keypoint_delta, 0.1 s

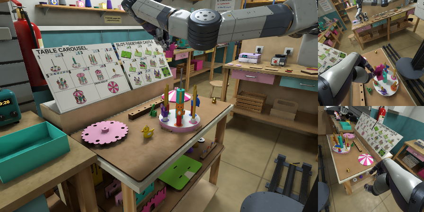R 497 110 1355, 0 92 -39, -100 -1 -2, 21, tips 15 22 124, 15 72 125, 6 43 74, -10 41 66, -21 39 59. L 34 96 868, 32 93 -19, -58 3 -82, 0, tips 15 -41 124, 16 -55 125, 6 -45 62, -10 -43 56, -22 -42 51. Base. Camera 471, 0 39 92, 100 0 0

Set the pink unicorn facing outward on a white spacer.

R499499497495499501504500501t500500500i500500500m500500500r500500500l500500500 L499500498497501496502501503t503487495i502513495m500500500r500500500l501501501 B514462500
